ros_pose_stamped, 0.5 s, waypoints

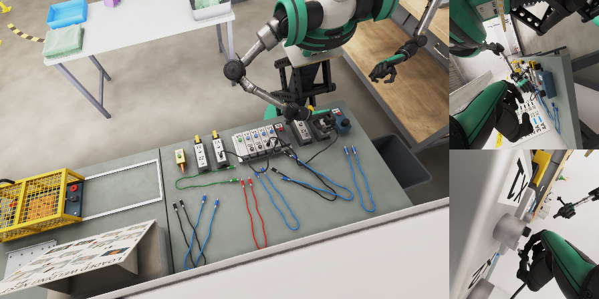R 461 -106 89, 84 44 -30, -48 87 -8, 2, tips 18 34 107, 20 57 108, 6 46 62, -10 43 55, -22 42 50. L 332 171 167, 80 -43 -42, 47 88 0, 12, tips 17 -28 106, 17 -66 108, 6 -44 74, -10 -40 66, -21 -39 59. Base. Camera 876 -654 992, -46 3 -89, 25 96 -9
right_pose: {position: {x: 0.4613, y: -0.1064, z: 0.0889}, orientation: {x: -0.225, y: 0.774, z: 0.117, w: 0.579}}
right_gripper: {position: 0.0025}
right_thumb: {thumb_x: 0.0177, thumb_y: 0.0340, thumb_z: 0.1066}
right_index: {index_x: 0.0196, index_y: 0.0574, index_z: 0.1082}
right_middle: {middle_x: 0.0065, middle_y: 0.0456, middle_z: 0.0624}
right_ring: {ring_x: -0.0101, ring_y: 0.0435, ring_z: 0.0555}
right_little: {little_x: -0.0220, little_y: 0.0421, little_z: 0.0505}
left_pose: {position: {x: 0.3324, y: 0.1713, z: 0.1666}, orientation: {x: 0.206, y: 0.818, z: -0.130, w: 0.521}}
left_gripper: {position: 0.0116}
left_thumb: {thumb_x: 0.0172, thumb_y: -0.0282, thumb_z: 0.1060}
left_index: {index_x: 0.0174, index_y: -0.0660, index_z: 0.1081}
left_middle: {middle_x: 0.0061, middle_y: -0.0436, middle_z: 0.0738}
left_ring: {ring_x: -0.0098, ring_y: -0.0401, ring_z: 0.0657}
left_little: {little_x: -0.0211, little_y: -0.0390, little_z: 0.0592}
base: {forward: 0.0000, left: 0.0000, turn_left: 0.000}

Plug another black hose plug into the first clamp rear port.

right_pose: {position: {x: 0.4744, y: -0.1000, z: 0.0760}, orientation: {x: -0.227, y: 0.774, z: 0.117, w: 0.579}}
right_gripper: {position: 0.0000}
right_thumb: {thumb_x: 0.0197, thumb_y: 0.0430, thumb_z: 0.1026}
right_index: {index_x: 0.0204, index_y: 0.0491, index_z: 0.1037}
right_middle: {middle_x: 0.0065, middle_y: 0.0447, middle_z: 0.0623}
right_ring: {ring_x: -0.0104, ring_y: 0.0428, ring_z: 0.0557}
right_little: {little_x: -0.0216, little_y: 0.0421, little_z: 0.0504}
left_pose: {position: {x: 0.3324, y: 0.1714, z: 0.1666}, orientation: {x: 0.206, y: 0.818, z: -0.130, w: 0.522}}
left_gripper: {position: 0.0114}
left_thumb: {thumb_x: 0.0173, thumb_y: -0.0279, thumb_z: 0.1062}
left_index: {index_x: 0.0188, index_y: -0.0660, index_z: 0.1082}
left_middle: {middle_x: 0.0057, middle_y: -0.0439, middle_z: 0.0730}
left_ring: {ring_x: -0.0099, ring_y: -0.0407, ring_z: 0.0654}
left_little: {little_x: -0.0217, little_y: -0.0399, little_z: 0.0577}
base: {forward: 0.0001, left: 0.0003, turn_left: 0.000}
